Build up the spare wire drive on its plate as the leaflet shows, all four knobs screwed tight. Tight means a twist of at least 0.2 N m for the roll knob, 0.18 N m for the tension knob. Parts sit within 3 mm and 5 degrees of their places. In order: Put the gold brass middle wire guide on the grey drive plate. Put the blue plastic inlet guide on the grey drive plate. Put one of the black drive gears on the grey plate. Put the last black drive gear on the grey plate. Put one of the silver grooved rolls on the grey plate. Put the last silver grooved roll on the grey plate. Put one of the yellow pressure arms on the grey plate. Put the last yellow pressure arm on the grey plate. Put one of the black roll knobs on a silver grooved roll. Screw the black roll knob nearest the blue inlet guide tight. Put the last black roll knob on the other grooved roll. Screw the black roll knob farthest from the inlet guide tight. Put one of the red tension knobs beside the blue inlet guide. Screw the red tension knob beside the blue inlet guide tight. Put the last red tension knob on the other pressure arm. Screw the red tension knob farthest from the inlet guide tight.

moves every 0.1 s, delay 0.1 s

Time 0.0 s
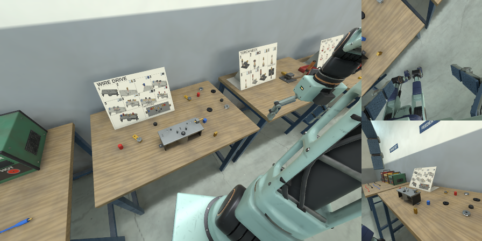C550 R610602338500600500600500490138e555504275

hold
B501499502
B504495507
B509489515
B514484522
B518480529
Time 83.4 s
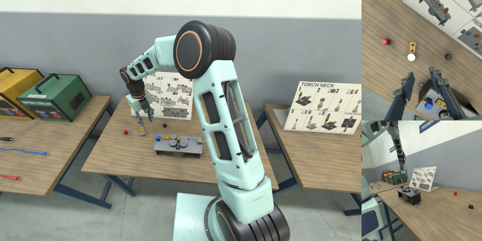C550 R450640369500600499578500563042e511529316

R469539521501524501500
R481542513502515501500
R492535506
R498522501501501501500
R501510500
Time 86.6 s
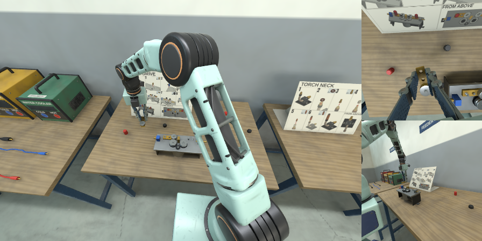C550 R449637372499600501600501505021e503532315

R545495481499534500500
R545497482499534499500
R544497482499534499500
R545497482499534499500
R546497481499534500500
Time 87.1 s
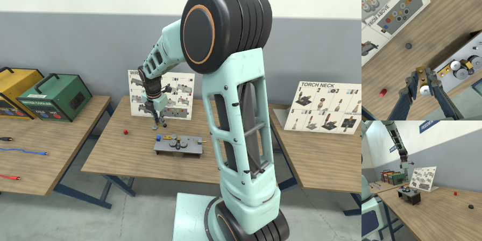C550 R474634362499600501582501444021e514517302

R544498481499533500500
R543498482499533499500
R544498482499534499500
R545498482499534499500
R543500482499532500500
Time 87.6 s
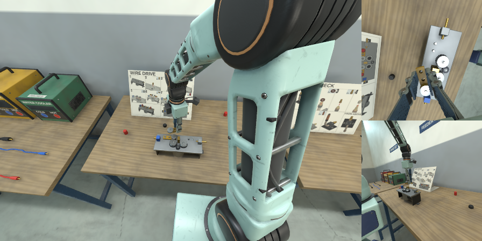C550 R498633351499600501531501405021e522508289

R538503484500529500500
R527508488500521499500
R516512494499512499500
R506511499
R501508500500501499500
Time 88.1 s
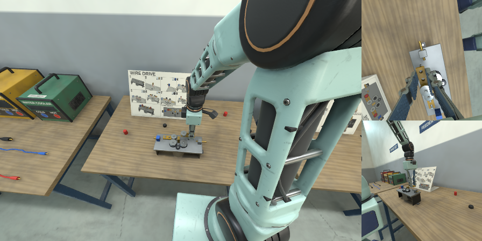C550 R513637345499600500492500400021e527505284

R500505499
R500505499
R500503500
hold
hold
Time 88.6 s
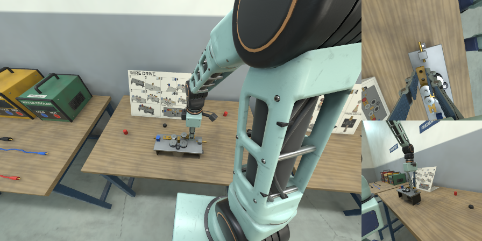C550 R513640345500600500491500400021e526506286

hold
R500502501
R501504501
R501504501
R500503500
R500503500
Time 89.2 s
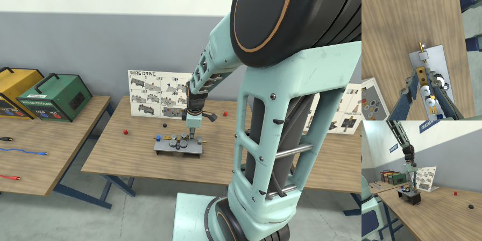C550 R514641346500600500491500400021e526507287

R500503500
R500504500
R500505500
R500505500
R500505500500500501500
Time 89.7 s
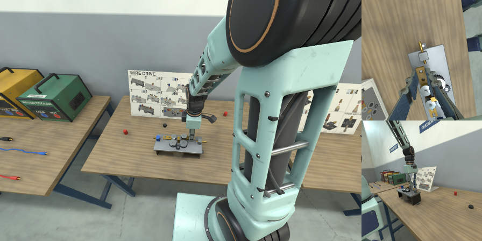C550 R514644345500600500492500400021e525508289

R500505500
R500505500
R499504500
R500503500
R500502500
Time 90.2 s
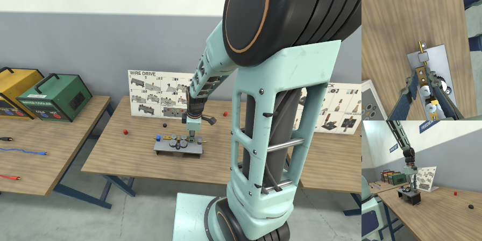C550 R514647346499600500492500400021e525508291

R500500500
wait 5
R500500500500500500510
hold
hold
hold
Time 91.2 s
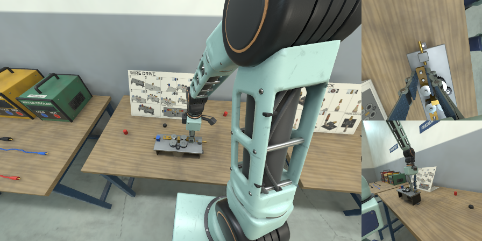C550 R514647346499600500491500400027e525509291

hold
R500499500
R500498500
R499490500
R498481502500499500500
R489475511500494500500
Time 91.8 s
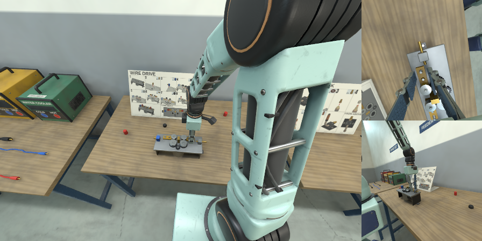C550 R513645345499600501491500400032e525508289

R476474525500488500512
R464485536499482499500
R458499541499479499500
R456509543500478500500
R456513543501478501500
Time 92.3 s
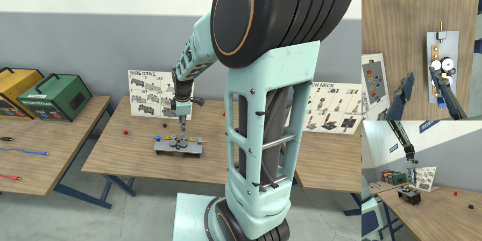C550 R499635360500600500517500401044e521511295

R458517542501479501500
R459522541501480501500
R466532533501484501500
R475542524501488501500
R486540514501493501500
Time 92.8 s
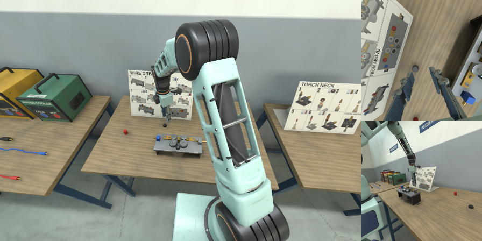C550 R477646381500600499552499415044e510529316

R495531506
R500517501502499501500
hold
hold
hold
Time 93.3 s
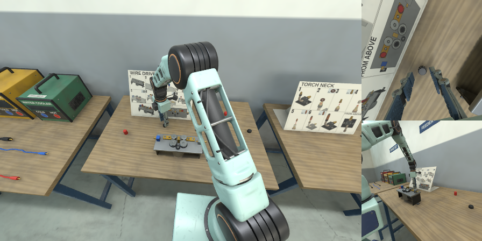C550 R473660385500600500558500419044e506538322

R501507500
R501515500
R501518499
R501515499
R500509500
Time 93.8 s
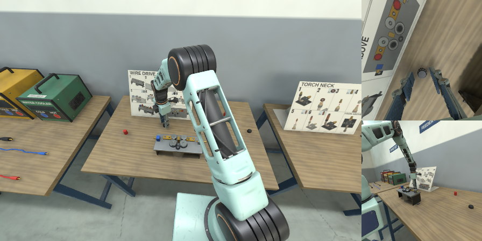C550 R474665385500600500558501418044e505541323

hold
hold
R500499500500500500460
R500500500500500500460
R500500500500500500460
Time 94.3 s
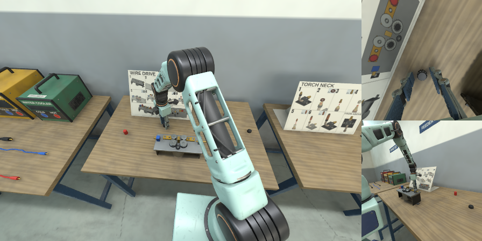C550 R474667385499600500558501418042e505542324

R500500499500500500467
hold
R500500500
hold
hold
R500490500
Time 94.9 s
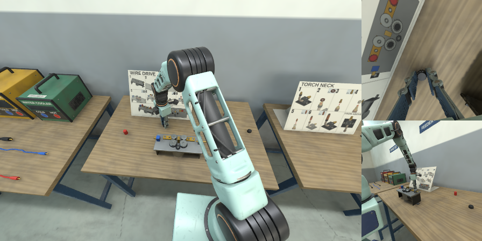C550 R474667385499600501558501418025e505542324

R500477500
R501462498
R503451494500498500500
R506447484499494500500
R509449473499491499500
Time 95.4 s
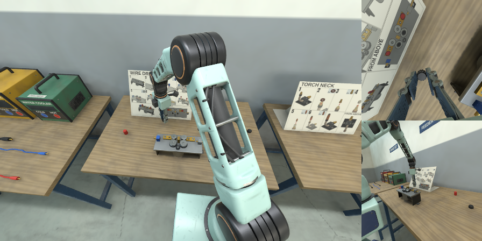C550 R475649383499600501560502420025e508533318

R514461462499487499500
R516473452499483499500
R518482446499482500500
R519489444499481500500
R519495445499481499500
